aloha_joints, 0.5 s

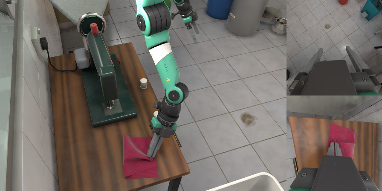R joints 47 20 29 -43 -44 49, 146 -529 21, -21 -47 -85, -87 -31 39, 2. L joints 0 -18 78 0 -31 1, 239 198 22, 48 0 -88, 0 -100 0, 80. Torso joints 446. Base. Camera 205 -928 807, -14 63 -76, 97 23 0
[-0.008, -0.321, 1.361, -0.005, -0.539, 0.011, 1.00, 0.827, 0.348, 0.510, -0.749, -0.775, 0.852, 0.03, 0.446, 0.000, 0.000, 0.000]

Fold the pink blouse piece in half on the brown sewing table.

[-0.008, -0.321, 1.361, -0.007, -0.540, 0.012, 1.00, 0.831, 0.374, 0.458, -0.749, -0.759, 0.861, 0.06, 0.446, 0.000, 0.000, 0.000]
